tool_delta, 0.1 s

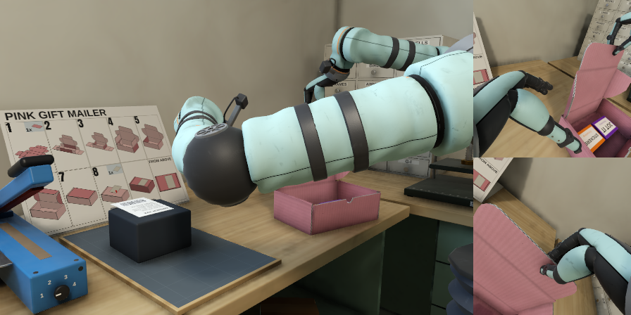R 199 69 1025, -3 100 6, -51 -7 86, 0, tips 13 34 104, 17 43 105, 7 43 104. L 47 143 867, 81 53 27, 32 -1 -95, 81, tips 13 11 103, 18 -88 105, 4 -90 105. Base. Camera 1118, 0 17 98, 100 -1 0

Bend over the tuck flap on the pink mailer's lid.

R500500499498500500500t504527485i499482490m497491495 L500500500t501500500i500498500m500500500 B500500500
